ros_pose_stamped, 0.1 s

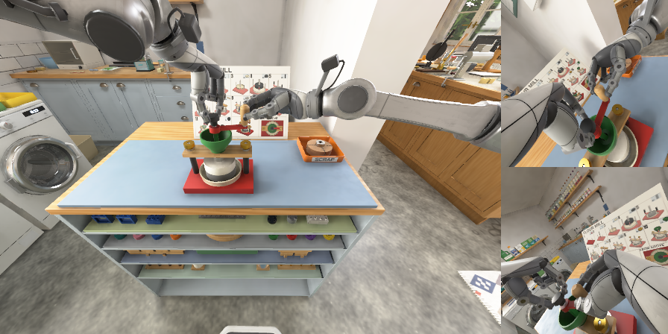R 555 17 220, -22 92 -32, 97 23 -1, 16, tips 15 31 134, 26 64 136, 7 64 135, -12 46 60. L 534 99 223, 0 0 -100, -90 43 0, 15, tips 15 -28 134, 17 -69 135, 7 -49 68, -11 -46 60. Camera 140 1 382, 77 1 -63, 2 -100 0
right_pose: {position: {x: 0.5551, y: 0.0166, z: 0.2200}, orientation: {x: -0.504, y: -0.637, z: -0.359, w: 0.460}}
right_gripper: {position: 0.0165}
right_thumb: {thumb_x: 0.0153, thumb_y: 0.0310, thumb_z: 0.1342}
right_index: {index_x: 0.0259, index_y: 0.0635, index_z: 0.1357}
right_middle: {middle_x: 0.0072, middle_y: 0.0639, middle_z: 0.1351}
right_ring: {ring_x: -0.0116, ring_y: 0.0463, ring_z: 0.0599}
left_pose: {position: {x: 0.5340, y: 0.0985, z: 0.2229}, orientation: {x: -0.532, y: 0.847, z: 0.001, w: 0.002}}
left_gripper: {position: 0.0150}
left_thumb: {thumb_x: 0.0148, thumb_y: -0.0276, thumb_z: 0.1337}
left_index: {index_x: 0.0167, index_y: -0.0691, index_z: 0.1350}
left_middle: {middle_x: 0.0071, middle_y: -0.0485, middle_z: 0.0677}
left_ring: {ring_x: -0.0109, ring_y: -0.0462, ring_z: 0.0602}

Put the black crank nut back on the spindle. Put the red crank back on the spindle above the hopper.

right_pose: {position: {x: 0.5553, y: 0.0163, z: 0.2204}, orientation: {x: -0.503, y: -0.637, z: -0.360, w: 0.460}}
right_gripper: {position: 0.0017}
right_thumb: {thumb_x: 0.0163, thumb_y: 0.0560, thumb_z: 0.1261}
right_index: {index_x: 0.0231, index_y: 0.0494, index_z: 0.1301}
right_middle: {middle_x: 0.0064, middle_y: 0.0549, middle_z: 0.1311}
right_ring: {ring_x: -0.0111, ring_y: 0.0461, ring_z: 0.0601}
left_pose: {position: {x: 0.5348, y: 0.0987, z: 0.2223}, orientation: {x: -0.352, y: 0.936, z: -0.002, w: -0.001}}
left_gripper: {position: 0.0005}
left_thumb: {thumb_x: 0.0108, thumb_y: -0.0445, thumb_z: 0.1296}
left_index: {index_x: 0.0191, index_y: -0.0531, index_z: 0.1300}
left_middle: {middle_x: 0.0070, middle_y: -0.0483, middle_z: 0.0677}
left_ring: {ring_x: -0.0108, ring_y: -0.0458, ring_z: 0.0603}
